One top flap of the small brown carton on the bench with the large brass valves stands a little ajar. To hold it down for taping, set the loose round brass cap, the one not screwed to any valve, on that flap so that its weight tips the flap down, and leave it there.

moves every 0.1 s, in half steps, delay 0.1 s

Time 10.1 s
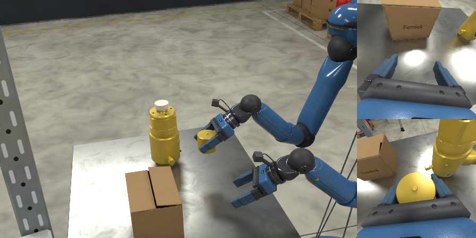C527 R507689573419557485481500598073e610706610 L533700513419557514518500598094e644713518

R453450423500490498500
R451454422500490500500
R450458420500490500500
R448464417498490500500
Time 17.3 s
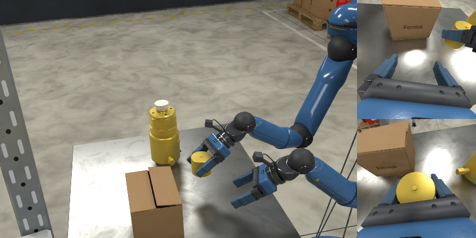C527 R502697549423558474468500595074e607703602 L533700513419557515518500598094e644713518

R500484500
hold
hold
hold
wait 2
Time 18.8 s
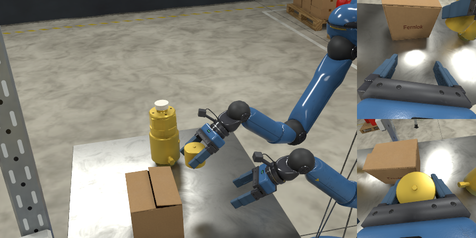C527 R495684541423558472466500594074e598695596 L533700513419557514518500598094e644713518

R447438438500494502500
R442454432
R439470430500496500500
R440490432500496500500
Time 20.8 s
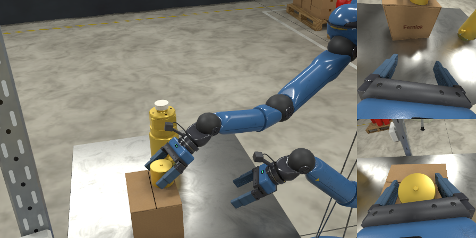C527 R471681514424557468461499592094e580660579 L533700513419557514518500598094e644713518

R551464521
R566452526
R571446530
R569448529
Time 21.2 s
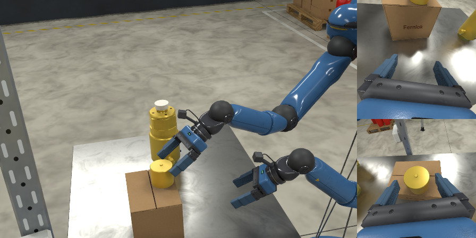C527 R483672519424557468461499592094e585671581 L533700513419557515518500598094e644713518

R560456525
R547468520
R526482512
R509492504
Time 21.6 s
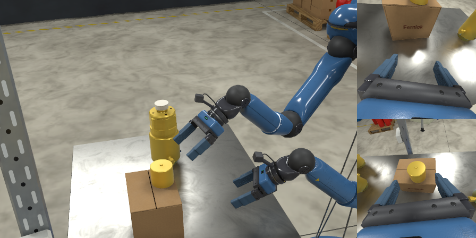C527 R495663524424557468461499592094e590678582 L533700513419557515518500598094e644713518

hold
hold
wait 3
R498500501
hold
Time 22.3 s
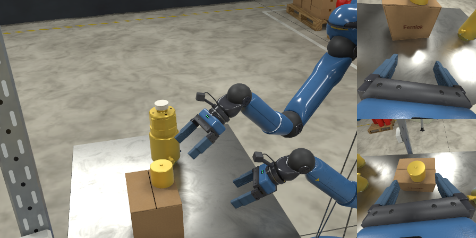C527 R496663524424557468461499592094e590678582 L533700513419557514518500598094e644713518

R500500500
hold
hold
hold
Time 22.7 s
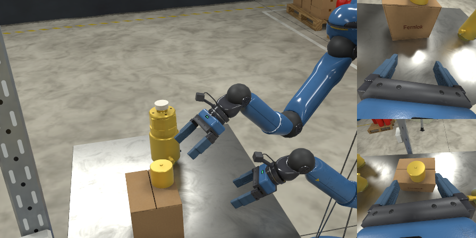C527 R495663524424557468461499592094e590678582 L533700513419557514518500598094e644713518

hold
hold
hold
hold
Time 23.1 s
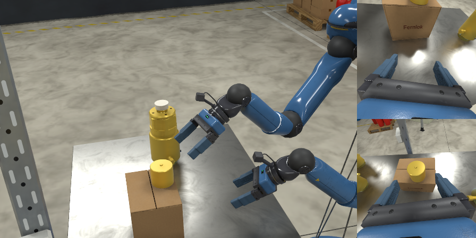C527 R495663524424557468461499592094e590678582 L533700513419557514518500598094e644713518

hold
hold
hold
hold
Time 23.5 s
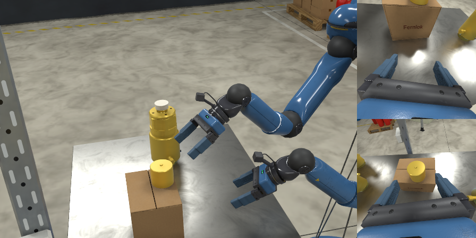C527 R495663524424557468461499592094e590678582 L533700513419557514518500598094e644713518

done
